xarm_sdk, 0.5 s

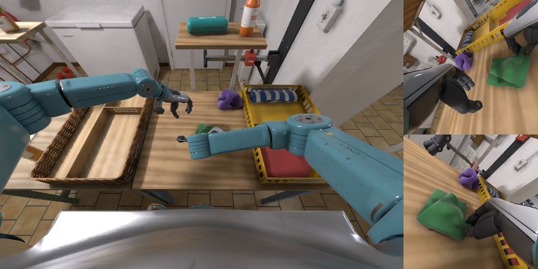R 417 -54 54, 8 -6 -100, 80 -59 10, 1, tips 16 37 125, 22 55 126, 4 52 126. L 539 88 119, 0 0 -100, -58 82 -1, 39, tips 15 -20 124, 21 -74 125, 4 -74 125. Base. Head 0 57. Camera 127 0 581, 54 0 -84, 0 -100 0
right.set_servo_cartesian([416.7, -54.4, 53.7, 174.5, 0.0, 53.9])
right.set_gripper_position(10)
right.move_thumb(16.0, 37.2, 125.5)
right.move_index(21.9, 54.5, 126.3)
right.move_middle(4.2, 52.1, 125.7)
left.set_servo_cartesian([538.9, 87.6, 118.5, -179.7, 0.1, -144.8])
left.set_gripper_position(350)
left.move_thumb(14.8, -19.8, 124.4)
left.move_index(21.0, -74.3, 125.3)
left.move_middle(4.0, -74.2, 125.2)
base.move(0.0, 0.0, 0.0)
head.move(0.0, 57.3)

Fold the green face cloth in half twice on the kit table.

right.set_servo_cartesian([442.4, -61.7, 58.6, 166.3, 0.2, 61.9])
right.set_gripper_position(0)
right.move_thumb(16.7, 60.1, 116.8)
right.move_index(20.3, 39.3, 120.1)
right.move_middle(4.3, 45.5, 122.2)
left.set_servo_cartesian([538.7, 87.3, 118.4, -179.7, 0.1, -144.8])
left.move_thumb(14.9, -19.6, 124.4)
left.move_index(20.9, -74.3, 125.3)
left.move_middle(4.0, -74.3, 125.1)
base.move(0.0, -0.1, 0.0)
